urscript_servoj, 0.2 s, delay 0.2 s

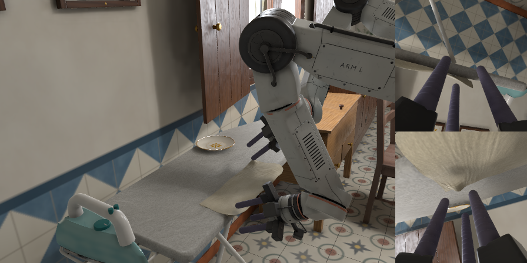R joints 121 11 37 117 -121 -63 121, 633 -46 931, 72 0 -70, -32 89 -32, 46. L joints 114 15 3 136 -37 99 -14, 522 252 869, 88 0 -48, -24 87 -44, 60. Torso joints 781. Camera 157 949 1411, 55 -76 -34, -82 -57 -7
servoj([2.1059, 0.1845, 0.6512, 2.0462, -2.1057, -1.1008, 2.1107]) # right
rq_move(153) # right
servoj([1.9876, 0.2585, 0.0558, 2.3769, -0.6483, 1.7365, -0.2376]) # left
rq_move(123) # left
set_torso([0.781])

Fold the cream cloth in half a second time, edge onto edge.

servoj([2.1194, 0.0960, 0.6752, 2.2480, -2.0832, -1.3896, 2.3872]) # right
rq_move(131) # right
servoj([1.9875, 0.2587, 0.0558, 2.3758, -0.6474, 1.7345, -0.2371]) # left
